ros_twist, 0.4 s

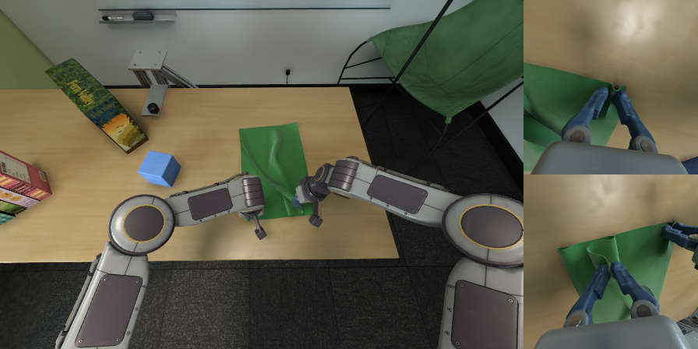R 436 -115 804, 0 30 -95, -21 93 29, 2. L 409 32 756, 1 0 -100, -9 100 -1, 9. Base. Head 0 63. Camera 223 0 1416, 45 0 -89, 0 -100 0

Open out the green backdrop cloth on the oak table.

right_twist: {linear: {x: 0.000, y: 0.000, z: 0.000}, angular: {x: 0.00, y: 0.00, z: 0.00}}
right_gripper: {position: 0.000}
left_twist: {linear: {x: 0.000, y: 0.000, z: 0.000}, angular: {x: 0.00, y: 0.00, z: 0.00}}
left_gripper: {position: 0.006}
cmd_vel: {linear: {x: 0.000, y: 0.000}, angular: {z: 0.000}}
head: {pan: 0.00, tilt: 0.00}
